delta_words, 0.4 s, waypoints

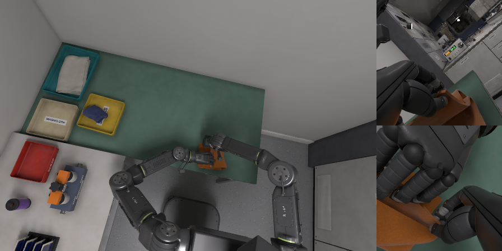R 255 1129 250, 51 85 11, -85 49 18, 0, tips 14 34 103, 17 47 106, 4 43 104, -11 40 103, -23 40 92. L 243 1129 153, 61 79 -6, -79 61 8, 0, tips 12 -38 102, 19 -50 106, 4 -47 105, -11 -43 103, -24 -45 92. Base. Camera 1213, 10 95 30, 99 -11 0

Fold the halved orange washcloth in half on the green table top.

R left 1 down 1 tipaway 0t502514494i500488495m500496498r500500500l500500500 L left 1 down 2 tipaway 0t502487494i498511496m500504498r500500500l500499500 B499499500
